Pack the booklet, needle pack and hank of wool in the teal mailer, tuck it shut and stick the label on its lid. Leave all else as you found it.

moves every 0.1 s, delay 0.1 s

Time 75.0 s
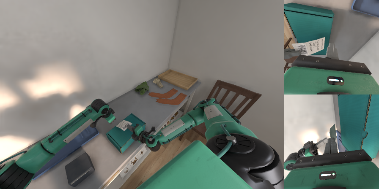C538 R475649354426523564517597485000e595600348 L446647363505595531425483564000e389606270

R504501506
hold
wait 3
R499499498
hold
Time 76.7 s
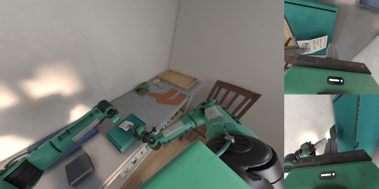C538 R477657357426522564517598486000e596602346 L452652366504595530426483565000e396607274

R501511496 L516512509
R501510498 L515512508
R501509498e496503501 L513511507
R501508498e496502502 L511511506
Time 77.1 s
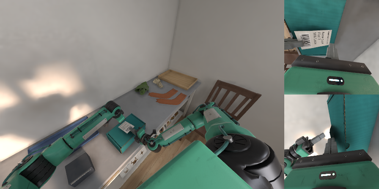C538 R477662356426522564517598486000e595605345 L459658371504595530426483565000e403609278

R501504499 L507513502
L503514498
L501512497
R499499498 L501510497
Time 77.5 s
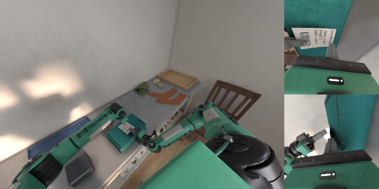C538 R478665356426522564517598486000e594605345 L462664373504595530426483564000e408611279

L500508498
L500506498
L500503498
hold
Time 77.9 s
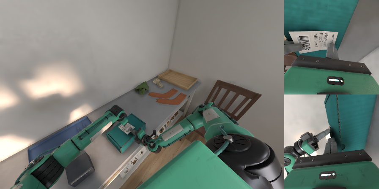C538 R478665356426522564517598486000e594605345 L463668372504595531426482564000e409613278

hold
R500499499500500500514
R500499499500500500510
hold
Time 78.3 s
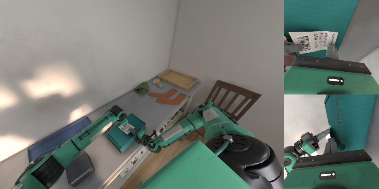C538 R478665356426522564517598485001e594605345 L463668372504595531426482564000e409613278

hold
R502499498
R506498495
R512497490
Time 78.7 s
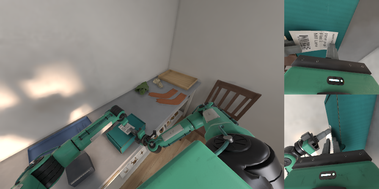C538 R478665356426522564517598485010e594605345 L463668372504595531426482564000e409613278

R517497485
R523497483 L500498498
R531494485 L501494497
R534491489 L509492491e499497501
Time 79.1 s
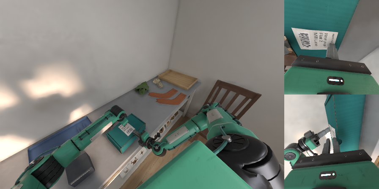C538 R486664351426522564517597485010e601603343 L463668372504595531426482564000e409613278

R535490492 L521494480e500501499
R530492495 L523500478
R521493497 L513507487
R511495498 L504508496
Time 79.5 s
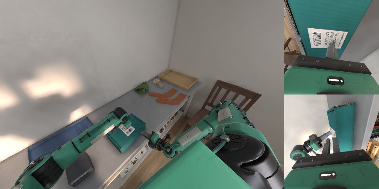C538 R500660348426522564517597485010e612595338 L470667366504595531426482564000e408614277

R504498499 L500505498
L500499498
L502494497
L508492492
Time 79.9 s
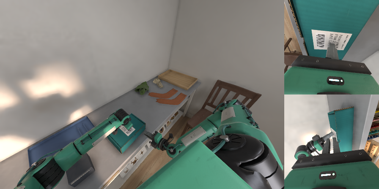C538 R504659347426522564517597485010e615592337 L471669365504595531426482564000e409615277

L518495482
L519502481
L511508490
L504508496
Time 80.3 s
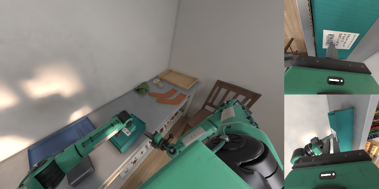C538 R504659347426522564517598485010e615592337 L477667360504595531426482564000e410617276

hold
hold
hold
R500499499500500500540 L501493498500500500540
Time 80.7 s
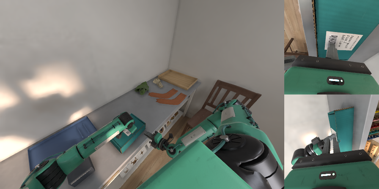C538 R504659348426522564517598485010e615592337 L478669359504595531426482564000e411618276

R500499499500500500540 L500481497500500500540
R500498499500500500540 L495467491500500500540
R499498498500500500522 L489460482500500500535
R499499498 L482461473e472489493
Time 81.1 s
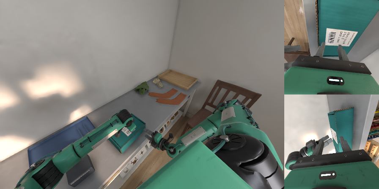C538 R504659347426522564517597485060e615592336 L477659356504595531426482564054e408615276

L477467466
L475470464
R500499499 L476473465
L482480472499500500500
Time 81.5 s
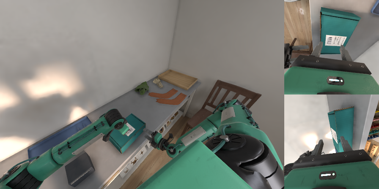C538 R504659347426522564517597485060e615592337 L467645342504595531426482564060e395612270

L488487481
L494494490
L498498496
hold
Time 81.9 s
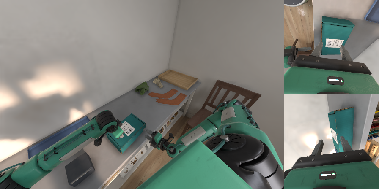C538 R504659348426522564517597485060e615592337 L463640336504595531426482564060e388611266

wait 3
L499499498
hold
hold
L499499499
hold
hold
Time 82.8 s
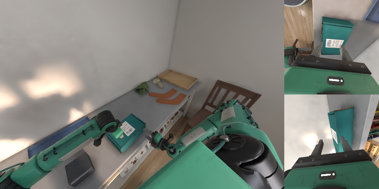C538 R504659348426522564517597485060e615592337 L463640335504595530426483564060e388611266

hold
hold
hold
hold
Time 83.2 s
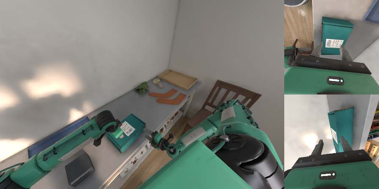C538 R504659348426522564517597485060e615592337 L463640335504595530426483564060e388611266

hold
hold
hold
hold
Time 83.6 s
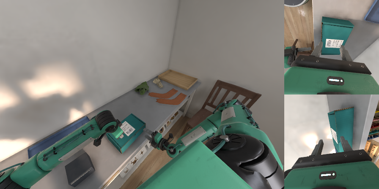C538 R504659348426522564517597485060e615592337 L463640335504595530426483564060e388611266

done
